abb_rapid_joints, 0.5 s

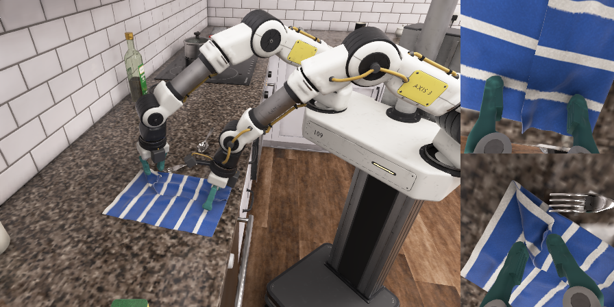R joints 8 56 -9 70 -5 50 83, 571 -337 57, 3 -21 -98, -100 3 -3, 22. L joints -37 57 7 79 -13 28 1, 477 -181 18, 24 -18 -95, -75 -66 -6, 72. Torso joints 743. Camera 785 332 557, -48 -67 -56, -81 58 0
T_ROB_R: MoveAbsJ [7.7,56.1,-8.8,70.2,-5.5,49.8,83.1], vmax, fine, tool0;
T_ROB_R: g_MoveTo 21.6;
T_ROB_L: MoveAbsJ [-36.7,56.8,6.6,78.5,-13.4,28.0,1.2], vmax, fine, tool0;
T_ROB_L: g_MoveTo 71.9;
Set_torso [742.9];

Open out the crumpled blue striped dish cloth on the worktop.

T_ROB_R: MoveAbsJ [5.1,58.9,-12.6,69.2,-2.1,51.1,97.9], vmax, fine, tool0;
T_ROB_L: MoveAbsJ [-36.9,56.9,6.4,78.4,-13.6,27.9,1.4], vmax, fine, tool0;
T_ROB_L: g_MoveTo 71.8;
